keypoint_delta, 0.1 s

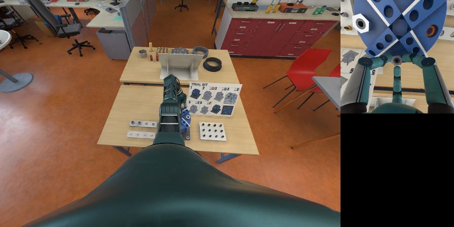R 63 713 495, 0 100 0, -88 0 47, 28, tips 0 -23 153, 20 11 151, -19 11 152. Camera 917, 0 85 53, 100 0 0

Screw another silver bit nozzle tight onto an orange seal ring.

R500499499508499505491499495t500497500i504502501m497502500
